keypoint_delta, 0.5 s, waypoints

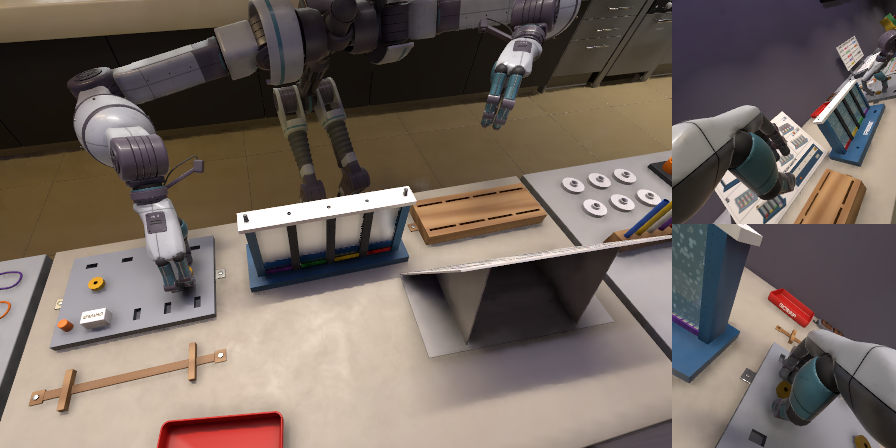R -316 648 393, 1 100 -3, 24 -3 -97, 37, tips 21 30 153, 29 87 154, 6 87 154. L 349 425 652, -17 89 -42, 34 45 83, 31, tips 21 -32 153, 30 -83 155, 6 -84 155. Camera 669, 2 78 63, 100 -2 0

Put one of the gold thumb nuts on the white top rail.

R499502500503501492499501507t500500500i500499500m500498500 L500500499t500500500i500500500m500500500
